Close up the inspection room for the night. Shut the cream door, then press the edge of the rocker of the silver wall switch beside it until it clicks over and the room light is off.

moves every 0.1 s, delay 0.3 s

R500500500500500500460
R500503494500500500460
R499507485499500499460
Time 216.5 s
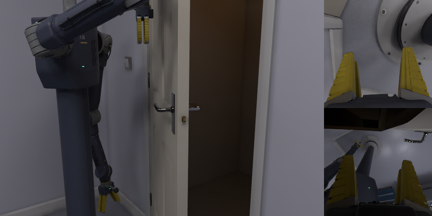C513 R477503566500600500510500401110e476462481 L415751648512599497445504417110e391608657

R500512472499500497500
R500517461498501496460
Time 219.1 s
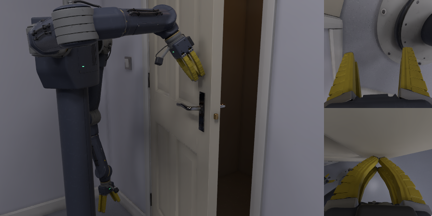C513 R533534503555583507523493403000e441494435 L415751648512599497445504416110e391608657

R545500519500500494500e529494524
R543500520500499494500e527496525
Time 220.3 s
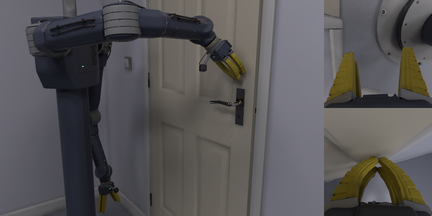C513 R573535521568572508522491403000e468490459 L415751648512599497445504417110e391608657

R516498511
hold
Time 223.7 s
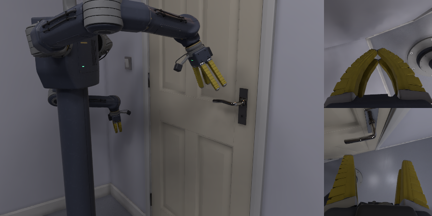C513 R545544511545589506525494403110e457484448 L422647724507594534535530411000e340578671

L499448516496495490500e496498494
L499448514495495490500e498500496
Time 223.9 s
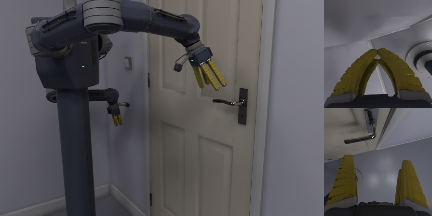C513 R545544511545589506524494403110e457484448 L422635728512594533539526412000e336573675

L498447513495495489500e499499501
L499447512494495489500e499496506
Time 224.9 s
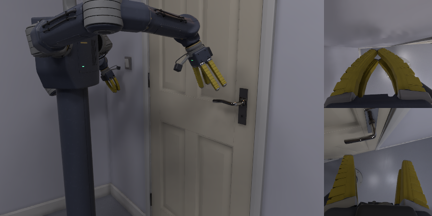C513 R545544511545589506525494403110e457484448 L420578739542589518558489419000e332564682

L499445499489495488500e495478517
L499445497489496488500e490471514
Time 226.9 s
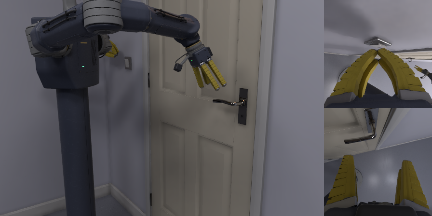C513 R545544511545589506524494403110e457484448 L424519732581558492549426454000e326541698

L516520487
L514516491
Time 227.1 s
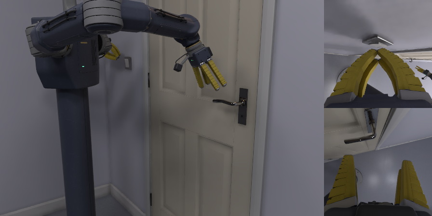C513 R545544511545589506524494403110e457484448 L428524728581558492549426454000e328546697

L512511496
L510505500
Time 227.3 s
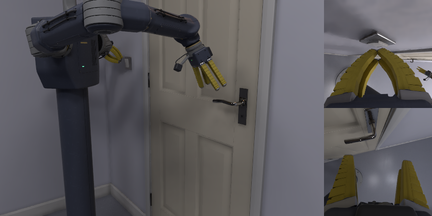C513 R545544511545589506524494403110e457484448 L432528725581558492549426454000e330552696

L508502504
L508500505
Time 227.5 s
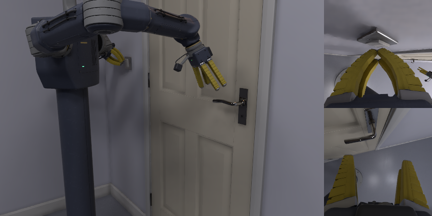C513 R545544511545589506524494403110e457484448 L434531724581558492549426454000e332555695

L507500505e508503508
L505499503
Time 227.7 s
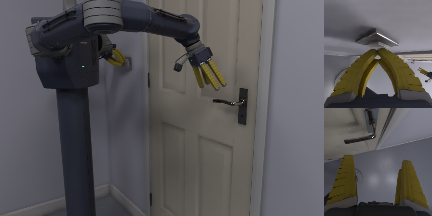C513 R545544511545589506524494403110e457484448 L436532724581558492549426454000e334556696

hold
L504499503
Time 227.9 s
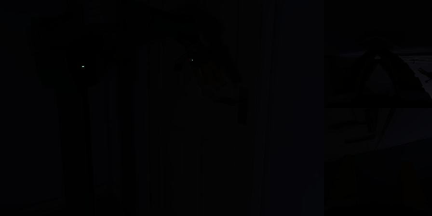C513 R545544511545589506525494403110e457484448 L438532725581558492549426454000e335556698

hold
L503500502
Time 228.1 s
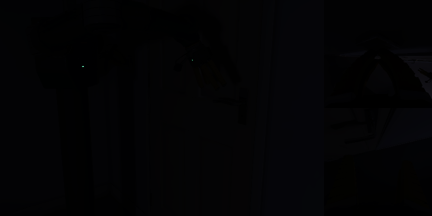C513 R545544511545589506525494403110e457484448 L438532725581558492549426454000e336557698

L495501498
L484503494500500502540
L471510491500500504540e479495473
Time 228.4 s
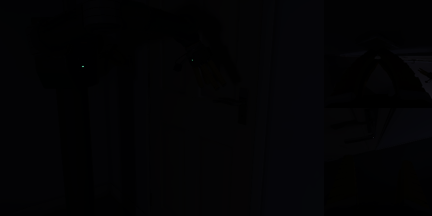C513 R545544511545589506524494403110e457484447 L438532725581558492549426454000e336557699

L462516491500500505540e477497464
R500500500 L461522495501500506540e480499463
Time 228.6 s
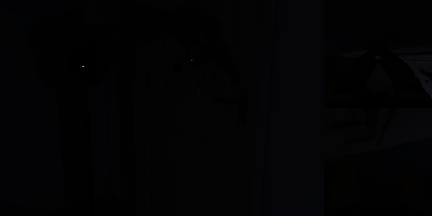C513 R545544511545589506524494403110e457484447 L436533724581559492549426454000e335557697

L464524499501501507540e484498467
L470523502500501506540e488499474
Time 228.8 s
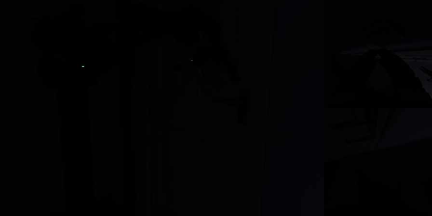C513 R545544511545589506524494403110e457484447 L429535722579561492551428454006e331556692

L476520503500500505540e492499481
L482515503500500504540e495499487
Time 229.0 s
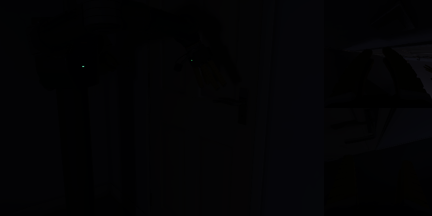C513 R545544511545589506525494403110e457484448 L421540721576565493555431453032e326556683

L487511502500500503540e497499492
L493506502501500502540
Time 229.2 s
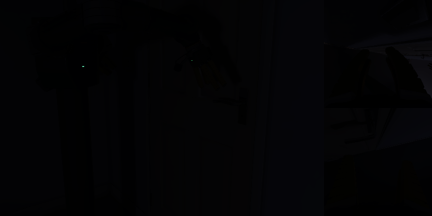C513 R545544511545589506525494403110e457484447 L415545722574567492557432453045e324556677

L498502501500500501533
L500500500500500501500
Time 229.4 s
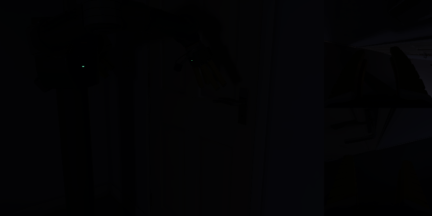C513 R545544511545589506525494403110e457484447 L412548722572569492558434453070e323556674

hold
hold
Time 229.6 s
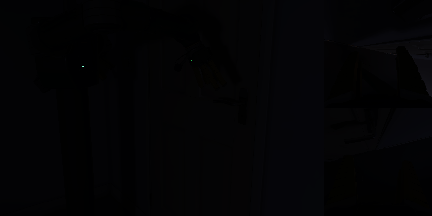C513 R545544511545589506524494403110e457484447 L410549723571570493559435452097e323557673

hold
hold
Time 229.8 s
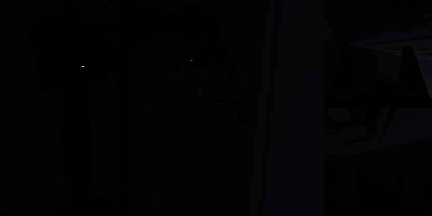C513 R545544511545589506524494403110e457484447 L410549723571570492559435453110e322556673

hold
hold
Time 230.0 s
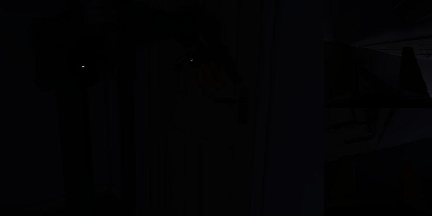C513 R545544511545589506524494403110e457484447 L410549723571570492559435453110e322556673

hold
hold
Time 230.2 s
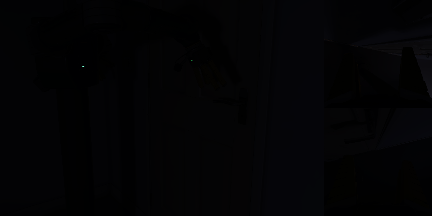C513 R545544511545589506524494403110e457484447 L410549723571570492559435453110e322556673

hold
hold
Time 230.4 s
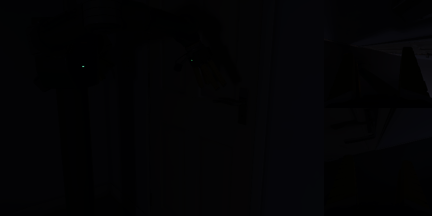C513 R545544511545589506524494403110e457484447 L410549723571570492559435453110e322556673

hold
hold
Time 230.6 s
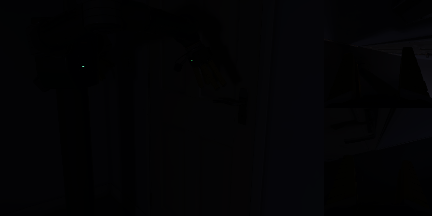C513 R545544511545589506524494403110e457484447 L410549723571570492559435453110e322556673

done
